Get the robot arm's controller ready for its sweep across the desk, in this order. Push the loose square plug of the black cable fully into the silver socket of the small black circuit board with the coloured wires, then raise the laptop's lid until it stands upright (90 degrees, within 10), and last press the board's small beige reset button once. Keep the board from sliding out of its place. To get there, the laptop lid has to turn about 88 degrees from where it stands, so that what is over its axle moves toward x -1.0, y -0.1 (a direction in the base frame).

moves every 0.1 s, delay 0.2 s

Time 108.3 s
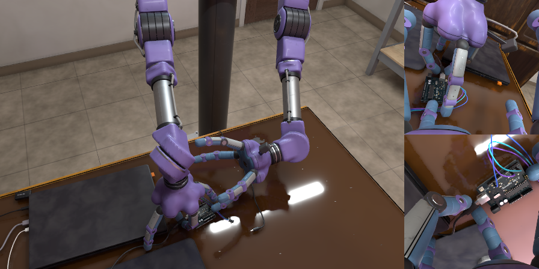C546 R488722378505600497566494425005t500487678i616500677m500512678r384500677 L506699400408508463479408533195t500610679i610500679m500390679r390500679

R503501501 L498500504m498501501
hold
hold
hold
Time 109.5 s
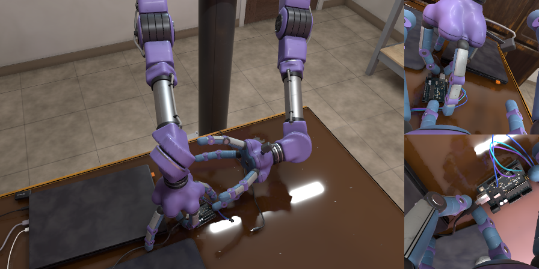C546 R489722379505600497567494426005t500487678i616500677m501512678r384500677 L508698400407507464480408533195t500610679i610500679m498391679r390500679

R501501499500504500500
R501500499500504500500
R501500499501504500500t500526482m499463471 L499501500500499500500
R501500499501504501500 L498503499
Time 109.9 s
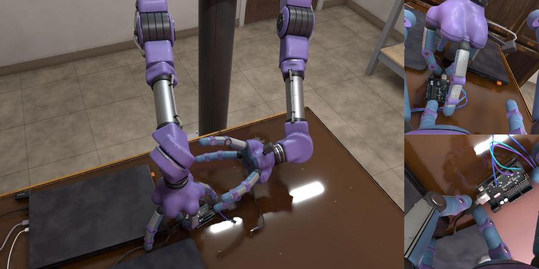C546 R489722378505600497564494423005t500487678i616500677m501512678r384500677 L509698399407507463480408533195t500610679i610500679m500390679r390500679

L497503499500499500500
L498501499500499500500
R502500501 L497502501
hold
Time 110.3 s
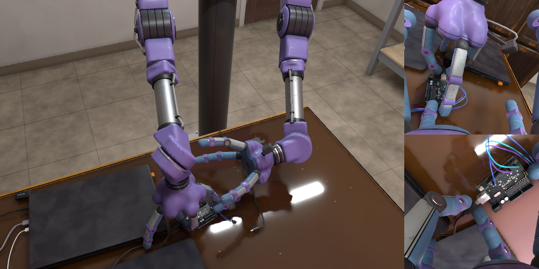C546 R489722378504600497560495420005t500487678i616500677m501512678r384500677 L508699398408507462479408532195t500610679i610500679m500390679r390500679

L498500501500500501500m499500499
hold
hold
hold
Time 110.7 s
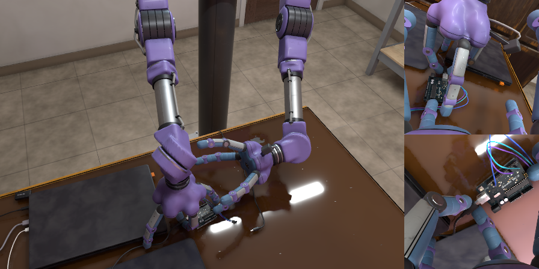C546 R489722378504600497561495421005t500487678i616500677m501512678r384500677 L508699398408508461478408532195t500610679i610500679m501391679r390500679

R502500501500499499500
R502501501 L498499503
R502501500500498500500 L498499505500502501500m498499500
R501500500500496500500 L497499506500503501500
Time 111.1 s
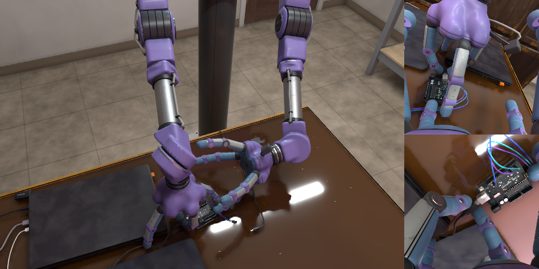C546 R489722378505600497561495421005t500487678i616500677m501512678r384500677 L508699398408508461478408532195t500610679i610500679m501390678r390500679

R501500501500496500500 L497499506500503502500
R501501501500496500500 L497500507500503502500m497501501
R502501501500495500500 L497500507500503501500m496501501
R501500501500496500500 L496500507501503501500m496502501
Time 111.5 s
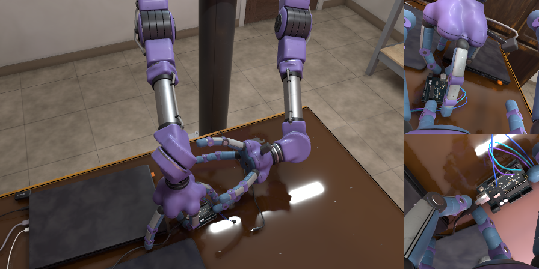C546 R489722378504600498564495424005t500487678i616500677m501512678r384500677 L507699400407508463479408533195t500610679i610500679m502389678r390500679

R501500501500496500500 L496499507501503502500
L496499507501503502500m496502501
R502501500500498499500
L497500505500502502500m496501501
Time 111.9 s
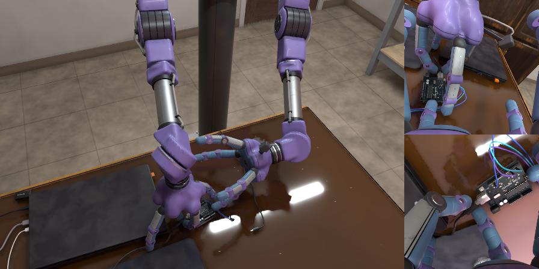C546 R489722379504600498569495428005t500487678i616500677m501512678r384500677 L507699401406508466480408533195t500610679i610500679m501390679r390500679

R501501501
L498499503m497501500
hold
hold
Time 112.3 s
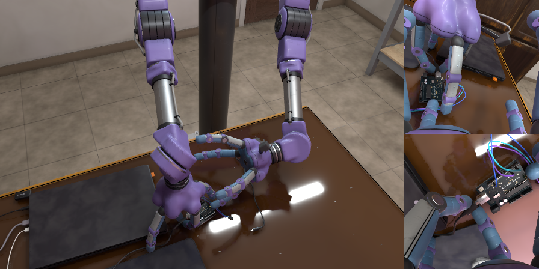C546 R489722379505600498570495429005t500487678i616500677m501512678r384500677 L506699402406508467480408534195t500610679i610500679m499391680r390500679

L498499503m498500500
R501500501500499500500 L498499504501502502500
R501500501500498500500 L497499505
R501501501501498500500 L496499506500503502500m499500500
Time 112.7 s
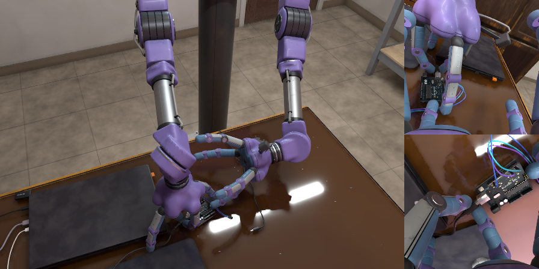C546 R489722379505600498571495429005t500487678i616500677m501512678r384500677 L506699403406508468480408534195t500610679i610500679m499391679r390500679

R501501502501497500500 L495500508
R501501502500496500500 L496499507500503501500
R500501503500497500500 L495499509500503501500m499500500
R501501502500497500500 L495499507500503502500
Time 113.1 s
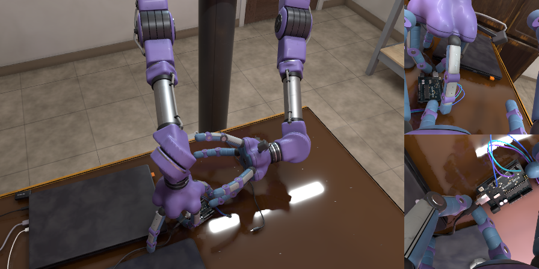C546 R489722379505600499573496432005t500487678i616500677m500512678r384500677 L505699404405508470481408534195t500610679i610500679m500391679r390500679

R501501502500497500500 L495500506501503502500
R501501502501497500500 L496499506500503502500
R502501502501498500500 L495499505
L496499505500502502500m499500500
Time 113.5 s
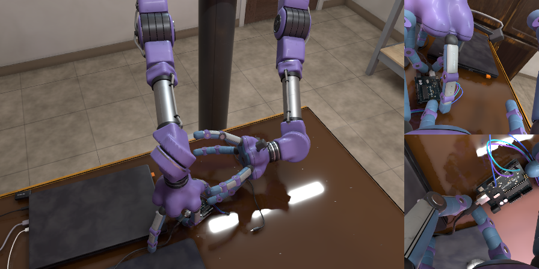C546 R488722380504600499576496436005t500487678i616500677m500512678r384500677 L504699406404509473482408535195t500610679i610500679m500390679r390500679

hold
hold
L497499503
hold
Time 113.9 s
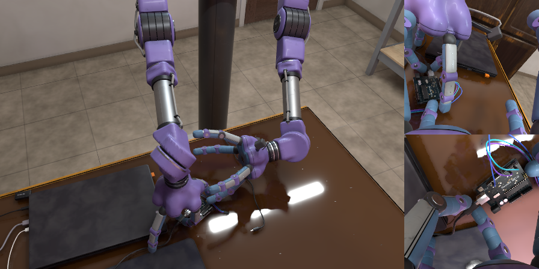C546 R488722380504600499577496436005t500487678i616500677m500512678r384500677 L504699407404509474482408535195t500610679i610500679m500391679r390500679

Lm500499499
hold
R501501501 L499499503m500498499
R500500500500500500500 L501498502
L503497501
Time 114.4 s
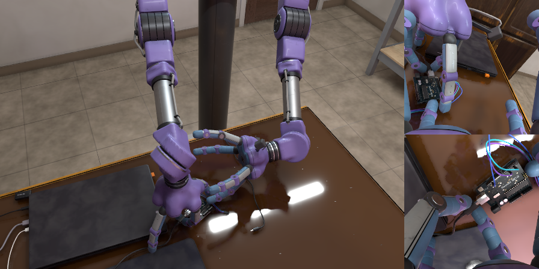C546 R488722380504600499577496436005t500487678i616500677m500512678r384500677 L504699407404509474482408535195t500610679i610500679m500391679r390500679

L504496501m500498500
R500501500500501500500 L505497499500500501500
R499501500500502500500 L505498497m501500500
R499500500501504500500 L504499497500499500500m501501500
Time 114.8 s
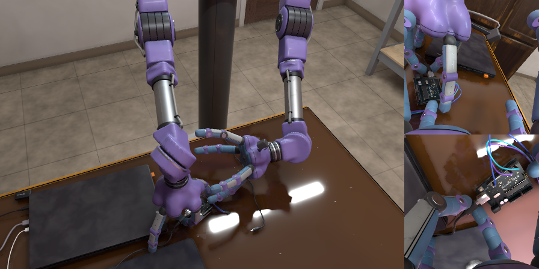C546 R488722380504600499577496436005t500487678i616500677m501512678r384500677 L505698407404507474484408535195t500610679i610500679m499389678r390500679

R499500501501505501500 L502500497500498500500
R499500501501505501500 L499503499
R500501500501504500500 L498503499500498501500
R500500500500502500500 L498502499
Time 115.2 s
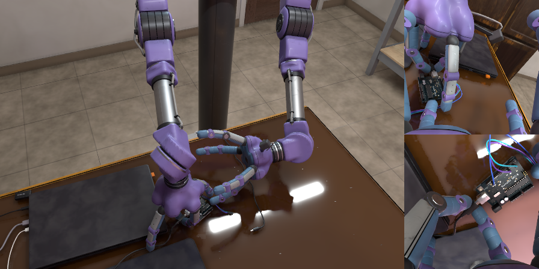C546 R488722380503600500572498431005t500487678i616500677m501512678r384500677 L506698405404507472483408534195t500610679i610500679m500390679r390500679

L498502500
R501501501 L498500499m499500500
R502500501
L498500501
